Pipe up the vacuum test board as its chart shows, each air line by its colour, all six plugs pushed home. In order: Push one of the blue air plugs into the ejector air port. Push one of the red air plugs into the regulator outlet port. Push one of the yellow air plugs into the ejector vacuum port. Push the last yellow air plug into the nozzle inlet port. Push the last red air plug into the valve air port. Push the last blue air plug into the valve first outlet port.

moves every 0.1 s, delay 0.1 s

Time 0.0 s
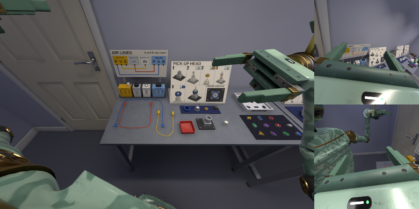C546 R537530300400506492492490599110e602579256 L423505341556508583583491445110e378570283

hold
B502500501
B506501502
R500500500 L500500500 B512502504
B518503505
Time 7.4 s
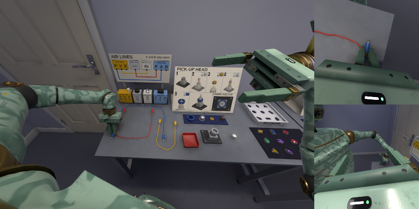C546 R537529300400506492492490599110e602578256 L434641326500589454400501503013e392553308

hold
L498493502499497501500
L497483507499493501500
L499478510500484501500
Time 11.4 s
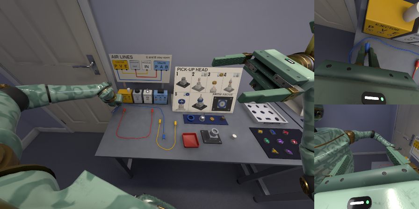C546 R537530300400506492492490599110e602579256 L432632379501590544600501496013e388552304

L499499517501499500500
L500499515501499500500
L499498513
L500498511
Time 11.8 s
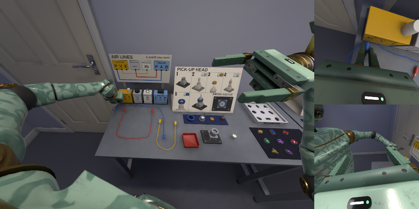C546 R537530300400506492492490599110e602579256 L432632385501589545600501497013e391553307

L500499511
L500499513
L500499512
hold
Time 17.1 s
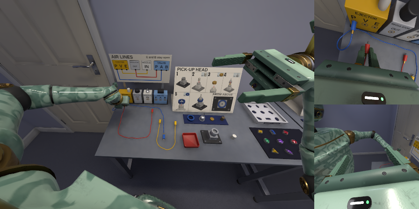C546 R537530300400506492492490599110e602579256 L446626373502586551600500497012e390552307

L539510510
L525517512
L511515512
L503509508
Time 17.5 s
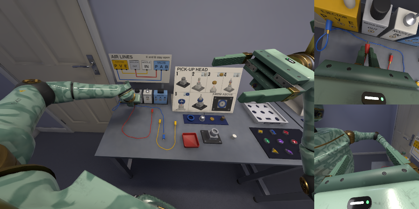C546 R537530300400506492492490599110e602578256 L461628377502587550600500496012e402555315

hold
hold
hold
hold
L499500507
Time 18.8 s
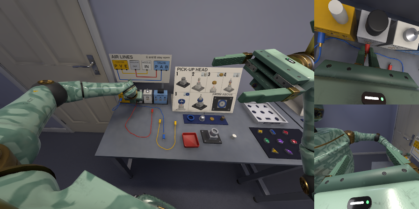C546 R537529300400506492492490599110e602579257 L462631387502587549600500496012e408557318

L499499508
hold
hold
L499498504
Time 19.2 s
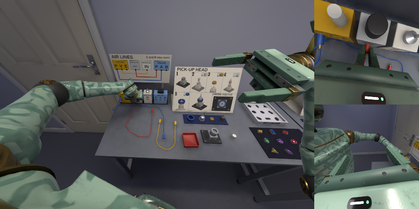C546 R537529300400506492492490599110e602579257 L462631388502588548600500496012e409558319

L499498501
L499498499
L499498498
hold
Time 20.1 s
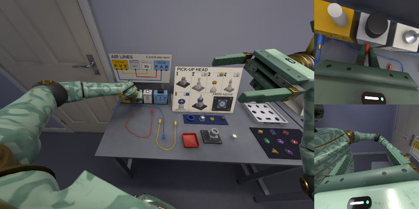C546 R537530300400506492492490599110e602578256 L462631387502587550600500496012e408558318

L500499499
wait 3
L500499499500500500512
hold
hold
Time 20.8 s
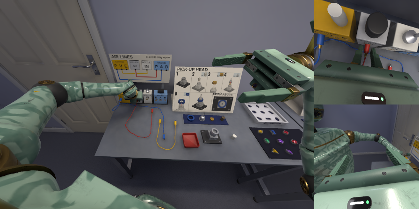C546 R537530300400506492492490599110e602579256 L462631387502587550600500496024e408558318

L499493495
L499484488
L505478477
L515479467500501501500
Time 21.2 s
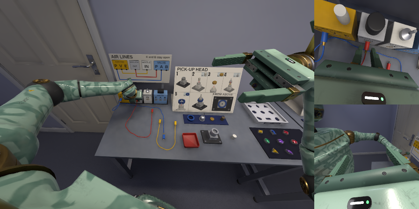C546 R537530300400506492492490599110e602579256 L462627384502587550600500496024e406556317

L526485461500502501500
L534494459499503500497
L538500459499503500497
L539504459499503501500
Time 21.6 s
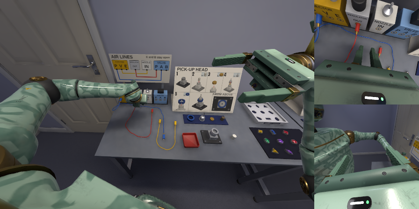C546 R537530300400506492492490599110e602579256 L474622368503587550600500493021e405554317

L539506460499503501500e528499513
L539508461499503500500e537489516
L539511463500502500500e543486517
L538515466500502500500e547490514
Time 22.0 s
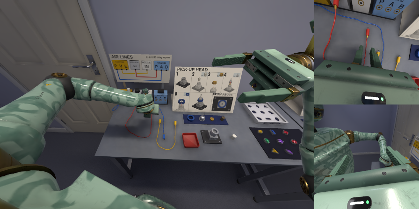C546 R537530300400506492492490599110e602579256 L490625352505587549599501489021e417554323

L530517476499502500500e540497509
L519517489e527502504
L509514497e514504501
hold
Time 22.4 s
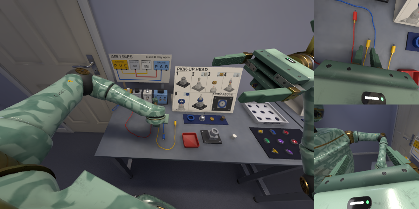C546 R537529300400506492492490599110e602578256 L501632344506587549599501487021e433551327

L500501499
hold
L500500500500500500506
L500504502
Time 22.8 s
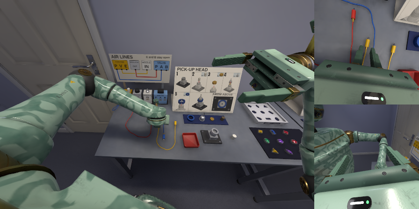C546 R537530300400506492492490599110e602579256 L502633344506587549599501487021e435552327

L501511506500501500500
L502515508
L502515508
L501513506
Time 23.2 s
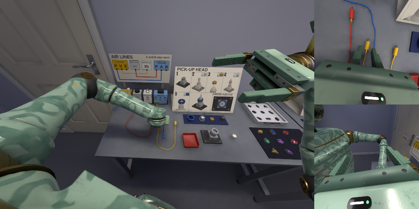C546 R537530300400506492492490599110e602579256 L502638346506587549599501486027e435555326

L501511505
L500507504
L500503502
hold
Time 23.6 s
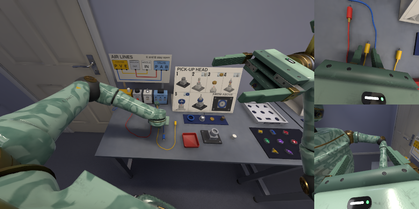C546 R537530300400506492492490599110e602579256 L503642349506587549599501486027e436558326

hold
L499501500500501500473
hold
hold
hold
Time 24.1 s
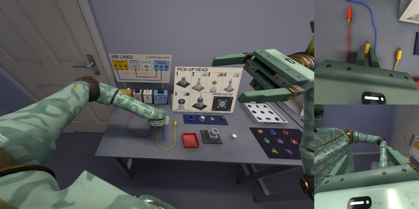C546 R537530300400506492492490599110e602579256 L503642349507587549599501485013e436558326

hold
hold
L497490501
L492478503
L485464507500499499500e481473503
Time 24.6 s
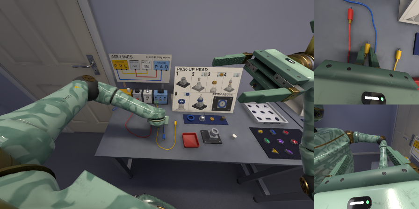C546 R537530300400506492492490599110e602579256 L502639349507587549599501485013e435557326

L479458509500498500500
L469461511500497500500
L461469513500497500500
L454481514500497500500
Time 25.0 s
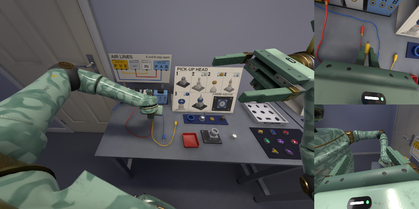C546 R537529300400506492492490599110e602578256 L491624353506587549599500488013e424546326

L450491515
L448498515500497500500
L448502515500497500500e461497479
L448503515500497500500e465497478
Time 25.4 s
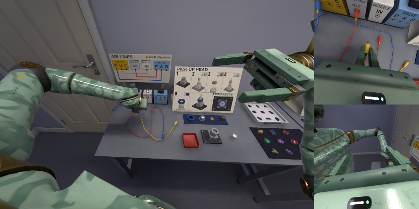C546 R537529300400506492492490599110e602578256 L471620359504587549600500492013e406543319

L448503515500497500500e467497477
L448504516500497500500e469500476
L451507519500497500500
L462513526
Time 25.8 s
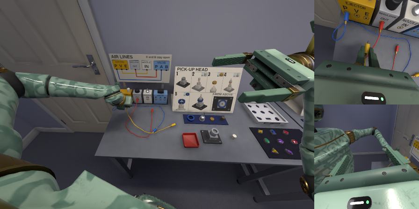C546 R537529300400506492492490599110e602579256 L449622366503587549600500495013e391542309

L474519532501498501500
L487519530
L497515522
L501507511
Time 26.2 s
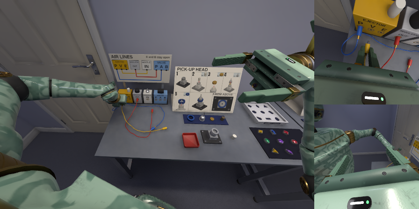C546 R537529300400506492492490599110e602578256 L439630378501587549600501498013e391545308

hold
L501499500
hold
L501500501
L501500507
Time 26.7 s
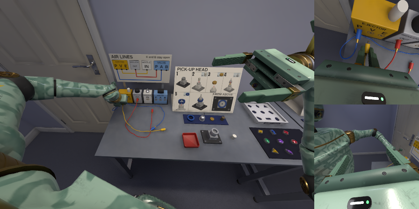C546 R537529300400506492492490599110e602578256 L439631380501587550600501498013e393546310

L502500513500500499500
L502500515
L501500512500500500500
L500499510
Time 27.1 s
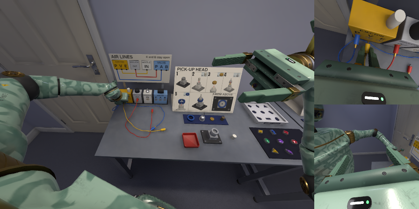C546 R537529300400506492492490599110e602578256 L440631384501587549600500498013e396547312

L500499510
L501500512
L501500513e508498505
hold
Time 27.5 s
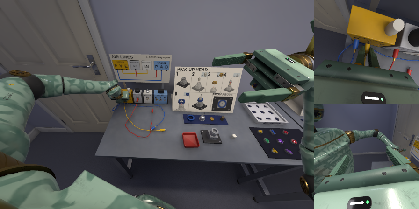C546 R537529300400506492492490599110e602579257 L440631388501588548600500498013e398547314

hold
L501500508
hold
hold
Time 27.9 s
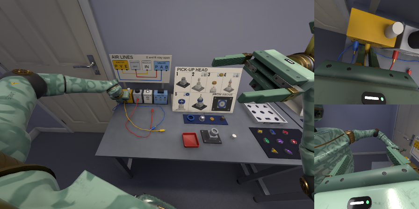C546 R537530300400506492492490599110e602579257 L440632389501588548600500498013e399547315

L501500504
L501500501
L501500499
L501500498
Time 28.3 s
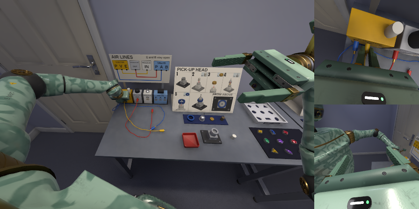C546 R537530300400506492492490599110e602579256 L440632388501587549600500498013e398546314

hold
hold
hold
L501499498500500500512
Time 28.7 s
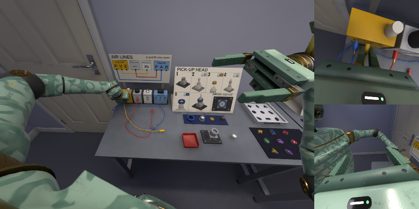C546 R537530300400506492492490599110e602579256 L440632388501587549600500498013e398547314

hold
hold
L499493495
L499483489
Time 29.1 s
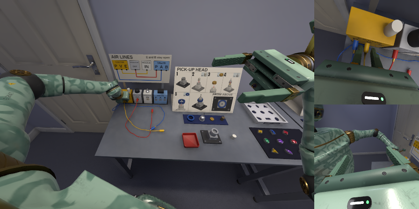C546 R537530300400506492492490599110e602579256 L440632387501587549600500498025e398547314

L507477478500505500500
L519478466499513500500
L530485461499521500500
L536492462500527500500
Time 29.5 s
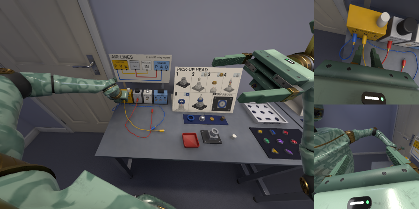C546 R537530300400506492492490599110e602579256 L444624379505587549599500490025e392543310

L539499463500530500500e496497497
L540502464500530500508e500496501
L541503464499530499500
L541504464499531499500
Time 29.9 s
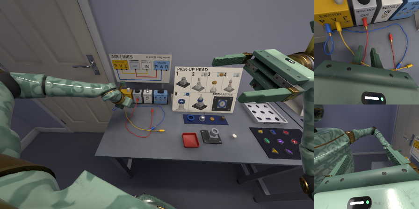C546 R537529300400506492492490599110e602579256 L459622364523587543588501452030e390541308

L541505464500531500500
L541505464500531500500
L541505465499531500500e521496516
L541506466499530500500e525495518
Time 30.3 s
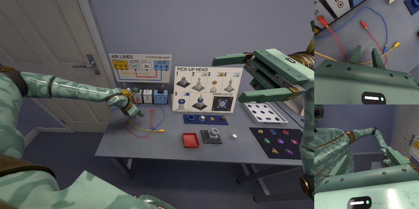C546 R537529300400506492492490599110e602578256 L476624349539587529559500419033e394542312

L541508467500529499500e530498519
L541512467500528499500
L535515475500521500500
L525517485500511500500
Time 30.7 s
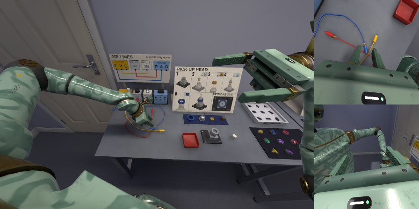C546 R537529300400506492492490599110e602579256 L494628335548587510520500402033e407541319

L514513493500504500500
hold
hold
hold
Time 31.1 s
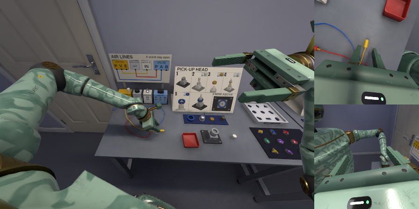C546 R537529300400506492492490599110e602578256 L501633331548588504509500400033e414544323

hold
L503507501500501500500
L506515502500502499500
L508517502500502499500
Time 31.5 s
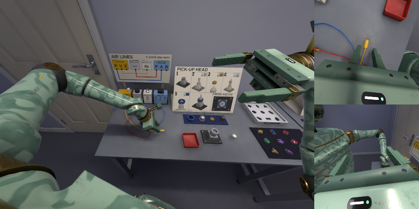C546 R537529300400506492492490599110e602578256 L502635332548587504509500400033e415545323

L507515502
L506512501
L505510500
L503506500
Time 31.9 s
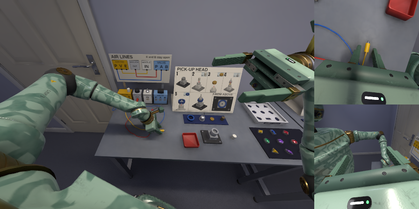C546 R537529300400506492492490599110e602578256 L504641332549587503507499400033e419549324

hold
hold
L500501500500501500500
hold
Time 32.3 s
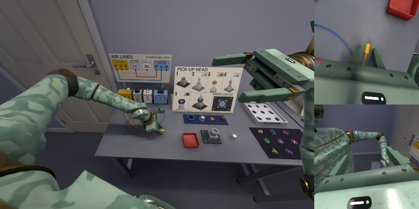C546 R537529300400506492492490599110e602579256 L505642332549587503507500400033e420551324

L500501500500500500468
hold
hold
hold
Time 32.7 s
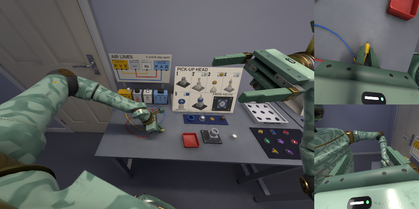C546 R537529300400506492492490599110e602578256 L505642333549587503507500400013e420550324

hold
hold
L498490502500499500500e499490501
L496480506500496500500
L493472512500488500500
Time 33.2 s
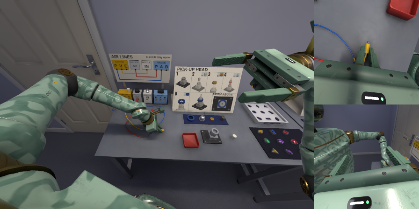C546 R537529300400506492492490599110e602578256 L505641333549587504508500400013e420549324

L490471516500479500500
L486474520500474500500
L484481523500473500500
L483487525500472500500
